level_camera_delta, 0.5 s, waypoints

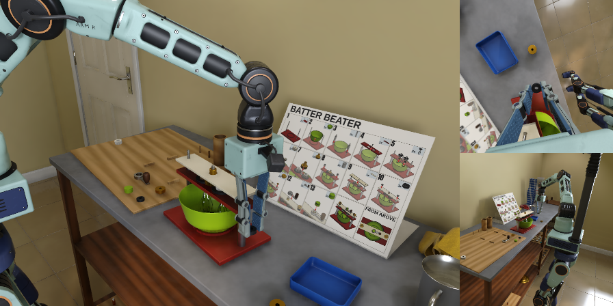R 43 411 614, -1 100 1, -79 0 -61, 23. Base. Camera 559, 0 39 92, 100 0 0

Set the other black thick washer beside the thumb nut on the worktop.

R503603468500500499478 B500500500
